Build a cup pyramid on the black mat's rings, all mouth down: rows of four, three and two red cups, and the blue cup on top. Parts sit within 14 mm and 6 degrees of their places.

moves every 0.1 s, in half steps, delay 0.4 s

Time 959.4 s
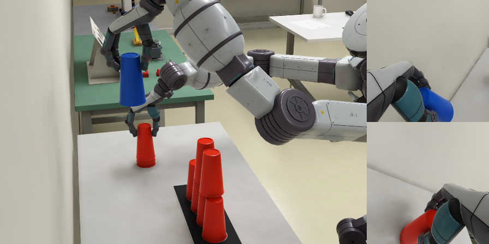C523 R459704712500600500400500509052t522518654i530591655m506591655e577658780 L464599593500600500598500480051t521480653i530409654m506409654e562623550

R500396500501500498500
R500398500
R503410495
R514432478500498500500e496460491
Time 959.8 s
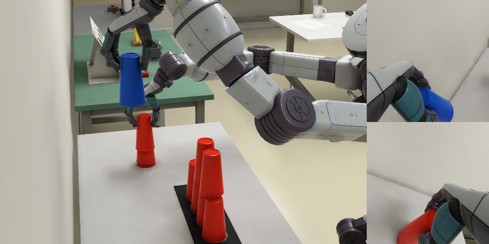C523 R459692712500600500400500509051t522518653i530589654m506590654e577653780 L464599593500600500598500480051t521480653i530409654m506409654e562623550

R530454457500494500500
R546472434500490500500
R558486420500488500500
R563494411501484498500
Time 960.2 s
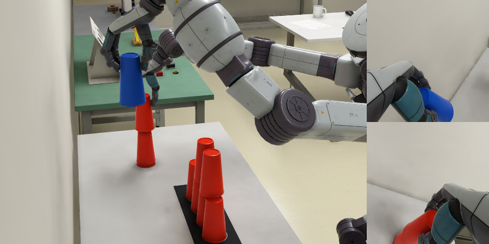C523 R459672712500600500400500509051t521518653i530589654m506590654e575644778 L464599593500600500598500480051t521480653i530409654m506409654e562623550

R563500411501484498500
R564504409500482500500
R564506409498482499500
R564508409499480497500
